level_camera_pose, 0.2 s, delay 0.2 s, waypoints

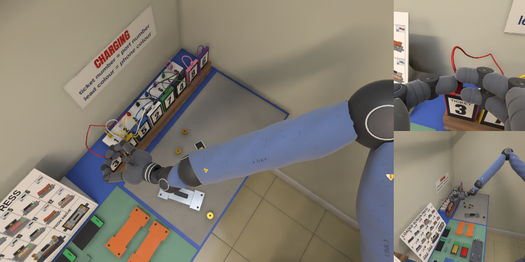R -289 843 223, -85 40 35, 40 6 91, 0, tips 0 -14 159, 15 4 160, -15 13 161. Base. Camera 1880, 1 94 35, 100 -1 0
R428711306415540535540506591000t500500500i500500500m500500500 B500500500

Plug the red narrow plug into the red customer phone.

R423714310414536536540505591000t500508495i500495497m500492496
